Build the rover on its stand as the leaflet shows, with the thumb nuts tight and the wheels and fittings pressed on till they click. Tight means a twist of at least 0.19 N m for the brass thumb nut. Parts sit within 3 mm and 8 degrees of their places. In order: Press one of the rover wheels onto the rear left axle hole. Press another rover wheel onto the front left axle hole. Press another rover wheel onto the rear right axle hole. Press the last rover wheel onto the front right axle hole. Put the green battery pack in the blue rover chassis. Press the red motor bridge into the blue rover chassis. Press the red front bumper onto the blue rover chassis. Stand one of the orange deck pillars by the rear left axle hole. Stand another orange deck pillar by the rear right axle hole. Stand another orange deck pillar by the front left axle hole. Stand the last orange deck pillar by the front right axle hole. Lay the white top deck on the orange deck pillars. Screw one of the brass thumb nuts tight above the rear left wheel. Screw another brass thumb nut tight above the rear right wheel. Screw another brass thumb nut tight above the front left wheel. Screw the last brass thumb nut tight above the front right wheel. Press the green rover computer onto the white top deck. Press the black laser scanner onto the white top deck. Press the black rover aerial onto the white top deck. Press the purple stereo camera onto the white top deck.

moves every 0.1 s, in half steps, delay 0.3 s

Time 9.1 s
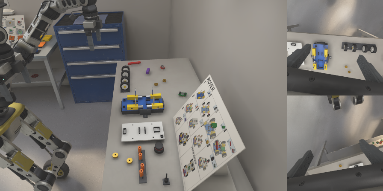C536 R381611412500600500511500599110e341572354 L438603499500600500511500599110e379567536

hold
B500500503
B500500512
B500500524
L500500503 B500500535
R501500502 B500500545
B500500555
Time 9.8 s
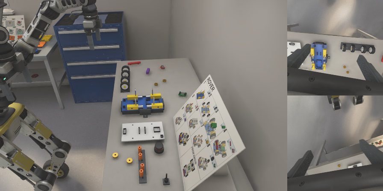C536 R382611414500600500507500600110e345572355 L437603504500600500507500600110e376567538

B500500563
R500500503 L500500503 B500500568
B500500572
B500500575
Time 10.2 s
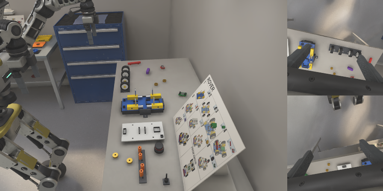C536 R390611426500600500491500600110e362572362 L428603524500600500491500600110e362567548

B500500575
B500500574
B500500570
B500500565
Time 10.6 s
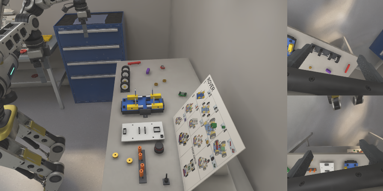C536 R396611445500600500468500595110e384572376 L411603549500600500468500595110e341567557

B500500559
B500500551
B500500541
R500500497 L500500497 B500500530
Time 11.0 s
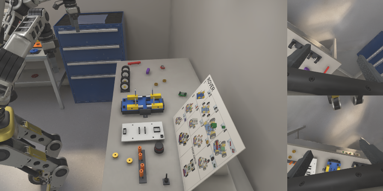C536 R397611463500600500449500586110e400572393 L391603568500600500449500586110e321567561

B500500518
L502500499
L504500499 B506500495
L502500499 B516500483
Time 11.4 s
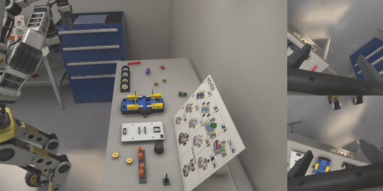C536 R397611471500600500441500581110e406572401 L380603575500600500441500581110e312567562

B527499471
R506502501 L506502501 B538499461
B547498452
B554497444
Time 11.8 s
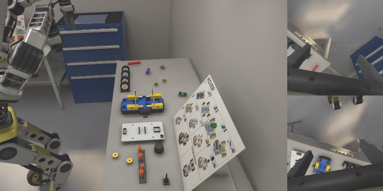C536 R402610471500600500445500583110e408572401 L390603575500600500445500584110e322567565

L503502500 B559497438
B562496435
R499500498 B564496433
L502500499 B564496433
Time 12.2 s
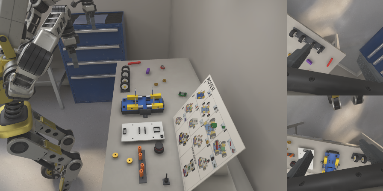C536 R420611468500600500458500591110e414572398 L423603573500600500458500591110e348567572

B561496435
R500500500 B557496439
B551497446
B543498454
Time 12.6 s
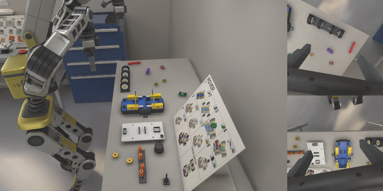C536 R446611459500600500480500598110e425572391 L474603560500600500480500598110e406567576

B534499464
B524500475
B513500486
R498498501 L495498504
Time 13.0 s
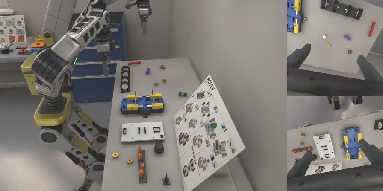C536 R461611449500600500494500600110e431572386 L503603545500600500494500600110e439567571

hold
R498500501
hold
hold
